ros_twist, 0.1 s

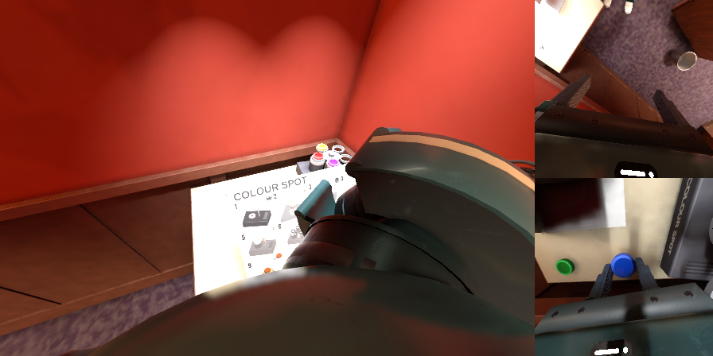R 114 -646 83, 3 11 -99, 93 -38 -1, 40. L 435 165 490, 0 0 -100, 0 100 0, 110. Base. Head -50 44. Camera 82 -63 584, 46 -55 -70, -77 -64 0

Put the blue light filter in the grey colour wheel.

right_twist: {linear: {x: 0.017, y: -0.010, z: 0.210}, angular: {x: 0.00, y: 0.00, z: 0.00}}
right_gripper: {position: 0.001}
left_twist: {linear: {x: 0.000, y: 0.000, z: 0.000}, angular: {x: 0.00, y: 0.00, z: 0.00}}
left_gripper: {position: 0.110}
cmd_vel: {linear: {x: 0.000, y: 0.000}, angular: {z: 0.00}}
head: {pan: 0.00, tilt: 0.00}
